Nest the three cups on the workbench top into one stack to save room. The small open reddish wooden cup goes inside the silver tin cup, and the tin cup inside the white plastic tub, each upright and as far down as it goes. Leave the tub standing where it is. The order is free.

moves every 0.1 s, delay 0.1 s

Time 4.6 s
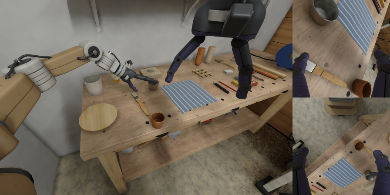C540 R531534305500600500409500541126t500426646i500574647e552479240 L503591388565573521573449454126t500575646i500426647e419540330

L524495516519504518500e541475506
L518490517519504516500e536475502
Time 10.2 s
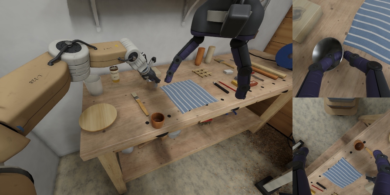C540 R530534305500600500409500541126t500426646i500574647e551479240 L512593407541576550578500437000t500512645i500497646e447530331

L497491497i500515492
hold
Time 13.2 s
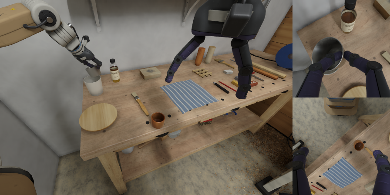C540 R531534305500600500409500541126t500426646i500574647e552479240 L429571400510581558599500484000t500512645i500497646e395520315

L489527498500499499500
L497529498500499497500
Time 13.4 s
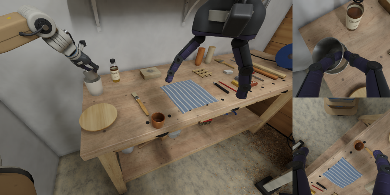C540 R531534305500600500409500541126t500426646i500574647e552479240 L426579400510581558599499485000t500512645i500497646e392523314

L499526498499500494500
L498522498499501491500
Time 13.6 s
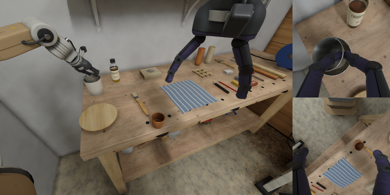C540 R531534305500600500409500541126t500426646i500574647e552479240 L426585400514581557599493485000t500512645i500497646e390527313

L497517499499500491500
L497512499499500493500
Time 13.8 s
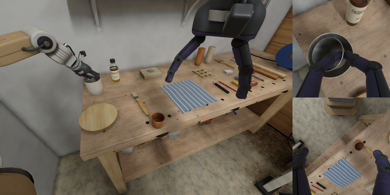C540 R531534305500600500409500541126t500426646i500574647e552479240 L426589401519580557598487485000t500512645i500497646e388530312

L499505498500500496500
hold
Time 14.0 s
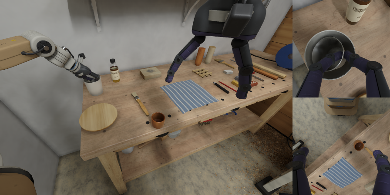C540 R531534305500600500409500541126t500426646i500574647e552479240 L426589401521579557598484485000t500512645i500497646e387531312

hold
hold
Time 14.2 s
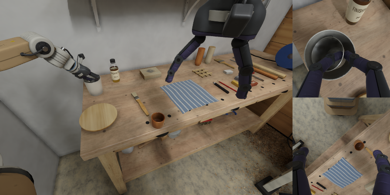C540 R531534306500600500409500541126t500426646i500574647e552479240 L425589401522579557598484485000t500512645i500497646e387531312

hold
hold
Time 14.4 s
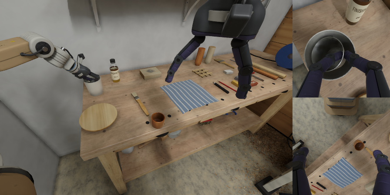C540 R531534306500600500409500541126t500426646i500574647e552479240 L425589401522579557598484485000t500512645i500497646e387531312

L499500498t500494498i500512494
L497500498t500498499i500504498
Lt500501500i500499500
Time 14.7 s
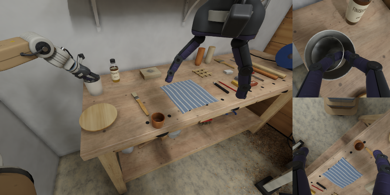C540 R531534306500600500409500541126t500426646i500574647e552479240 L425589401522579557598484485000t500512645i500498646e387531311

L499498498
L499489499t500502500i500497500
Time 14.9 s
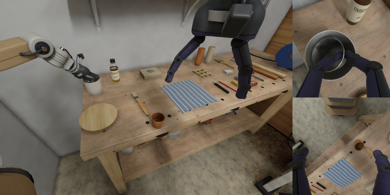C540 R531534306500600500409500541126t500426646i500574647e552479240 L425589401522579557598484485000t500513645i500497646e387531311

L498478500500500502500t500500499i500499500
L496469501500501506500t500508500i500489500
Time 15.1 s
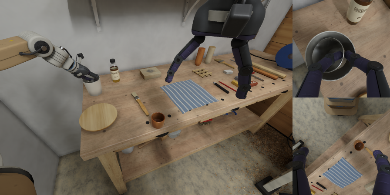C540 R531534306500600500409500541126t500426646i500574647e552479240 L424587401521580557598485485003t500514645i500495646e387529311

L494466502501501511500t500506500i500487499
L495472502501500511500t500519501i500475499
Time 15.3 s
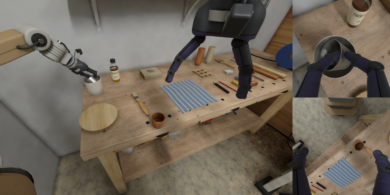C540 R531534305500600500409500541126t500426646i500574647e552479240 L423580401518580557598490484010t500517645i500491646e390526313

L497480502501500508500t500517501i500477500
L498488500t500511501i500484501
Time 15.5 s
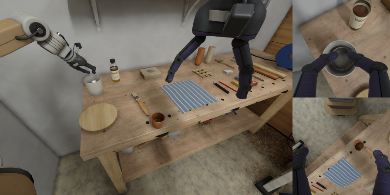C540 R531534305500600500409500541126t500426646i500574647e552479240 L421575402511581557599498484039t500530646i500474646e392523314

L499495499500500502500t500503500
hold
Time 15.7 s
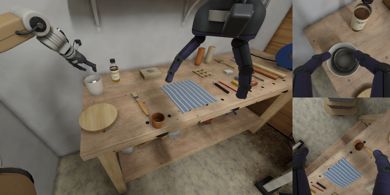C540 R531534305500600500409500541126t500426646i500574647e552479240 L421574403510581558599499483049t500534646i500468646e392523314

hold
hold
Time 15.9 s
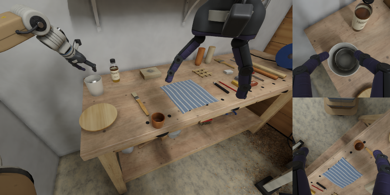C540 R531534305500600500409500541126t500426646i500574647e552479240 L421574403510581557599500483049t500533646i500467647e392523314

hold
hold
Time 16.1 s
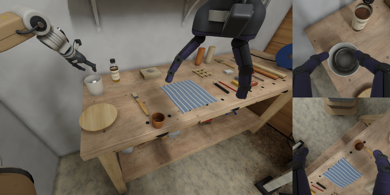C540 R531534305500600500409500541126t500426646i500574647e552479240 L421574403510581557599500484049t500533646i500467647e392523314

L502498498
Le502495500
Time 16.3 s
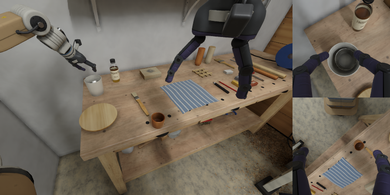C540 R531534305500600500409500541126t500426646i500574647e552479240 L421574403510581557599500484049t500533646i500467647e392523314

hold
hold
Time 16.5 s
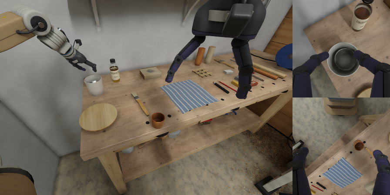C540 R531534305500600500409500541126t500426646i500574647e552479240 L421574403510581557599500483049t500533646i500467647e392521314

hold
hold
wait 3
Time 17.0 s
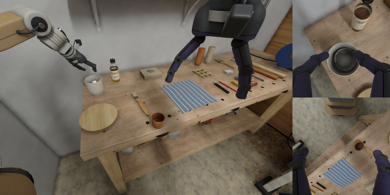C540 R531534305500600500409500541126t500426646i500574647e552479240 L421574403510581557599500483049t500533646i500467647e392521314

hold
hold
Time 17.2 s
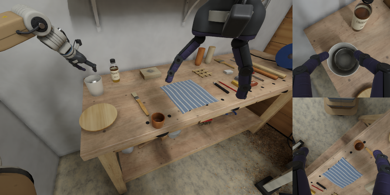C540 R531534305500600500409500541126t500426646i500574647e552479240 L421574403510581557599500483049t500533646i500467647e392521314

L510500491t500501500i500499500
L521501483499501500500t500503500i500497500
